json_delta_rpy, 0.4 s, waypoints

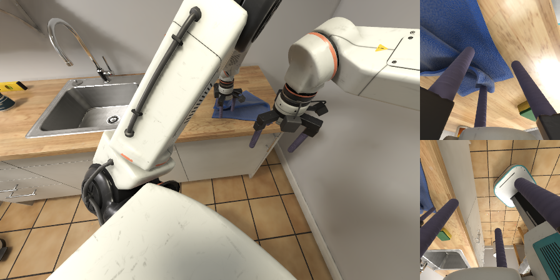R 432 53 1112, 0 0 -100, 0 -100 0, 116. L 601 334 940, -1 -1 -100, -96 -28 1, 80. Camera 113 45 1474, 45 35 -82, 62 -79 0

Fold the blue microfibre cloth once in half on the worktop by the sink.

{"right": {"position": {"x": -0.7, "y": 0.1, "z": 0.0}}, "left": {"position": {"x": -34.2, "y": 11.3, "z": 0.0}, "rotation": {"roll": 0.0, "pitch": -0.1, "yaw": 0.0}, "grip": 0.41}}
